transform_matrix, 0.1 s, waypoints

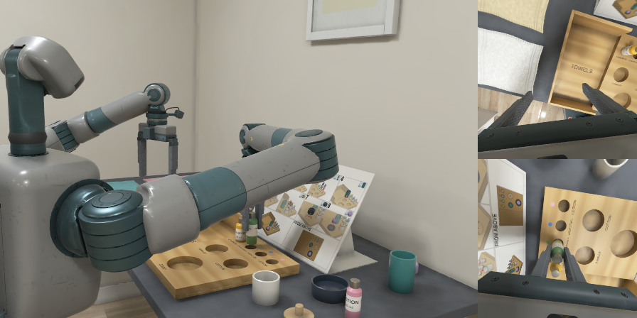R 662 -75 896, 0 0 -100, -92 40 0, 31. L 608 269 994, 0 0 -100, 0 -100 0, 128. Base. Camera -366 -828 1324, 77 61 -18, 62 -78 3
right matrix: -0.399 -0.917 0.002 0.662 -0.917 0.399 -0.003 -0.075 0.002 -0.003 -1.000 0.896; gripper: 0.031
left matrix: 1.000 0.000 -0.002 0.608 0.000 -1.000 -0.001 0.269 -0.002 0.001 -1.000 0.994; gripper: 0.128
base: 0.000 0.000 0.000

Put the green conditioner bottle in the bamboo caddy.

right matrix: -0.392 -0.920 0.002 0.662 -0.920 0.392 -0.002 -0.074 0.002 -0.002 -1.000 0.893; gripper: 0.025
left matrix: 1.000 0.001 -0.001 0.608 0.001 -1.000 0.000 0.268 -0.001 0.000 -1.000 0.994
